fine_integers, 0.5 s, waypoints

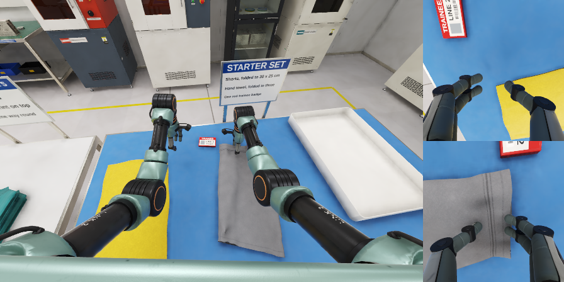R 623 -120 40, 2 0 -100, 100 -9 2, 38, tips 0 -28 145, 12 27 147, -12 27 146. L 585 177 118, 0 0 -100, -99 12 0, 38, tips 0 28 146, 12 -27 146, -12 -27 146. Base. Head 1 51. Camera 131 2 714, 62 1 -78, 2 -100 0
62289,-12012,3977,23090,21090,221,3799,0,-2825,14505,1151,2688,14683,-1151,2678,14629,58537,17697,11767,-20826,23500,27,3759,0,2784,14560,1151,-2672,14630,-1152,-2697,14632,0,0,0,184,8975

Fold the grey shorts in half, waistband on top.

62617,-12086,2847,23083,21086,243,3798,0,-2829,14499,1152,2653,14676,-1152,2688,14623,58532,17717,11770,-20824,23497,42,3740,0,2799,14614,1151,-2661,14636,-1152,-2773,14603,-4,20,5,184,8975
